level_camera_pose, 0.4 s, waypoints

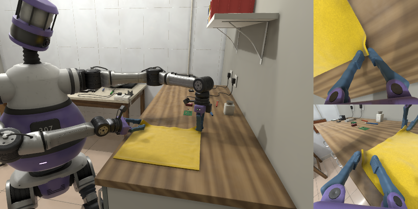R -80 413 907, 77 23 60, 52 33 -79, 27. L 208 408 866, 0 100 0, 44 0 90, 10. Camera 1340, 0 32 95, 100 -1 0
R480603477577523560552533421027 L552602467500600500544500590010

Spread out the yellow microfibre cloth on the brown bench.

R479601476577522560552533421045 L553603473500600500544500590046
